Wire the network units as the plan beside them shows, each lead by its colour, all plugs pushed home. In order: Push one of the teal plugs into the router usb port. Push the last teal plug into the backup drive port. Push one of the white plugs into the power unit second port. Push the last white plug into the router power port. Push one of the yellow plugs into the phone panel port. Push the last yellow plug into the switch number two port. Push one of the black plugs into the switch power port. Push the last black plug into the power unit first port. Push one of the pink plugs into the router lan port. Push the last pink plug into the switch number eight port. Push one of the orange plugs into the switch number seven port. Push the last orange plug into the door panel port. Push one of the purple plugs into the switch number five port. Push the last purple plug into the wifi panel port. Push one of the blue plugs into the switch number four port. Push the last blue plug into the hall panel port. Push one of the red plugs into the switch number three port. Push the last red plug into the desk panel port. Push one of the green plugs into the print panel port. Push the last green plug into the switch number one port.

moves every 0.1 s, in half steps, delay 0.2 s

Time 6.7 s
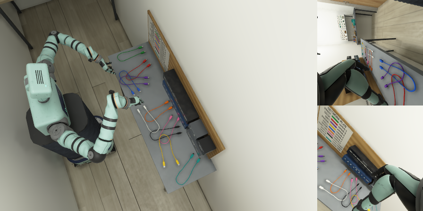C570 R475815365499600500592500539060t513489603i513588604m505537563e430806294 L423892465565571527462500592060t513511603i513412604m505463562e322861509

R498510500499492494500t500505501i500495501
R500526502499482490500t500510501i500489501
R502538504497474488500t500512501i500488501
R504546504496470484500t500513500i500491499
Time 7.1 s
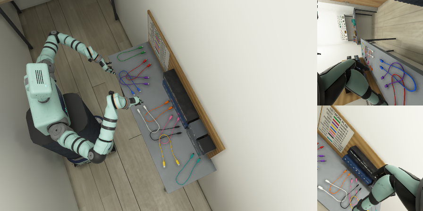C570 R475818366503600500589497545053t513494604i513582606m505537563e430809292 L423892465565571527462500592060t513511603i513412604m505463562e322861509

R506548503496468484500t500512500i500492499
R507550505496468484500t500512500i500490500
R507550505498468484500t500513500i500488500
R507550505496466484500t500503500i500497500
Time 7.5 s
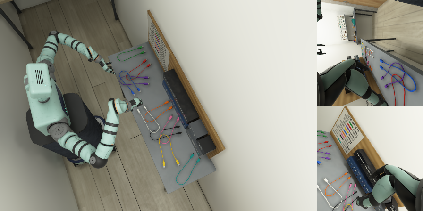C570 R477829367515599499576489565032t513509605i513570605m505537563e431816287 L423892465565571527462500592060t513511603i513412604m505463562e322861509

R507550505496466484500t501515497i501485497m500500498
R507550505498468484500t500499500i500496500m500499500
R507550505498468482500t500503500m500500501
R507550505496468482500t500507499i500493499m501500500
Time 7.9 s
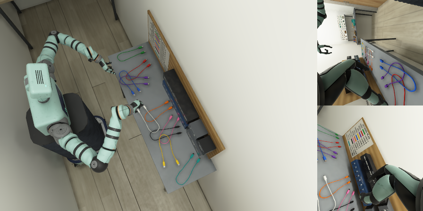C570 R479841369527596502555483582014t513520603i514557604m505537561e430824283 L423892465565571527462500592060t513511603i513412604m505463562e322861509

R507552505496466484500t502522494i503479493m500500498
R506552503496466484500t500501500i500499500m500501500
R504552504496468484500t499493502i498509502m500500501
R504552504496468484500
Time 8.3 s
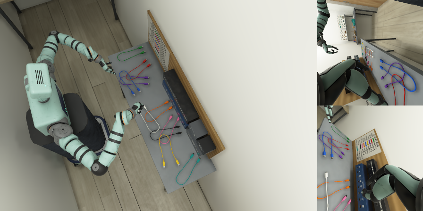C570 R482853370539592507530480593000t514531601i515545602m505536561e429831280 L423892465565571527462500592060t513511603i513412604m505463562e322861509

R506550503496468482500
R507548505496468482500
R507550505496466484500t500499500i500501500
R507550505496466484500
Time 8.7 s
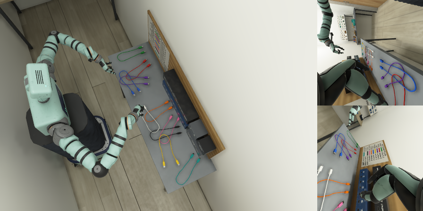C570 R484864372547587515504481598016t512519605i512559605m506536563e429839279 L423892465565571527462500592060t513511603i513412604m505463562e322861509

R509550505496468482500
R507550505496468482500
R509550505496466482500
R511552505496466482500
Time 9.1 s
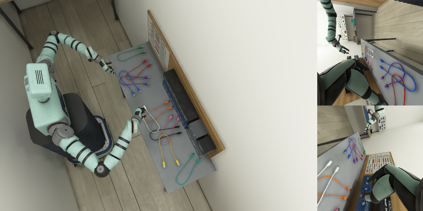C570 R486876373552581525477485596016t513519605i513559605m506536563e430848280 L423892465565571527462500592060t513511603i513412604m505463562e322861509

R509552505496468482500
R509550505496468482500
R508552503494468483500
R507552505494468484500
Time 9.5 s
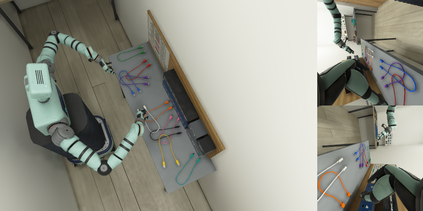C570 R488888375555575537452492587016t513519605i513559605m506536563e431860284 L423892465565571527462500592060t513511603i513412604m505463562e322861509

R505542506497474486500
R502530502499482490500
R500514500499490494500
hold
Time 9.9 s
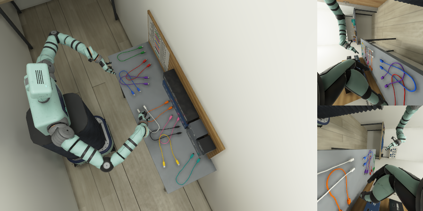C570 R490898376553571546435499576016t513519605i513559605m506536563e431868289 L423892465565571527462500592060t513511603i513412604m505463562e322861509

hold
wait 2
R498494498
hold
hold
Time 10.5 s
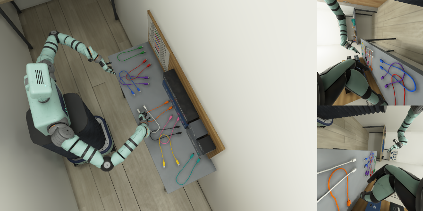C570 R490898376554570547434500575016t513519605i513559605m506536563e432868289 L423892465565571527462500592060t513511603i513412604m505463562e322861509

hold
R517502494e507496511 L513506491500494500500t500495501i500506501
R539510488 L530518481500488500500t500489501i500511501
R559518484 L547526473500484500500t500488501i500512501
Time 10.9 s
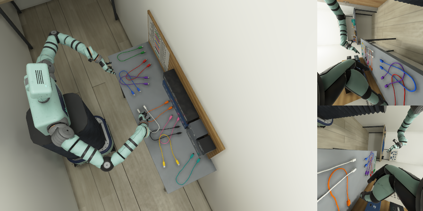C570 R491898376554570547434500575016t512519605i513559605m506536563e432867290 L424893465564571528460500592058t513510604i513414605m505463562e324863508

R567524483498502500500 L561532468500480500500t500487500i500508499
R559520484 L565532463502478498500t500488500i500508499
R543512488 L558532462502478498500t500488500i500510500
R521504492 L543526467500482498500t500488500i500512500
